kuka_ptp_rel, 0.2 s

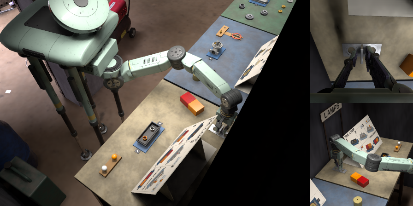R joints -30 107 94 68 73 93 68, 844 -49 39, 0 0 -100, -96 27 0, 22. Torso joints 570. Base. Camera 827 -793 1180, -25 55 -80, 93 37 -4

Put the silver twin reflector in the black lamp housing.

GRIP(0.2)
